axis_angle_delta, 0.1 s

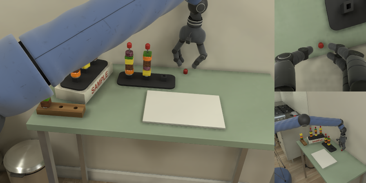R 827 -784 59, 6 3 -100, 42 90 5, 41, tips 0 -32 176, 15 31 178, -15 31 178. Base. Camera -336 -565 674, 83 0 -56, 1 -100 1

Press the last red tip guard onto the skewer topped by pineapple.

position: 0.0 0.1 -0.7; rotation: -0.54 -0.74 -0.41 0.7; gripper: 4.0; thumb: 0.0 0.1 0.0; index: 0.0 0.0 0.0; middle: 0.0 0.0 0.0
base: 0.0 0.0 0.0
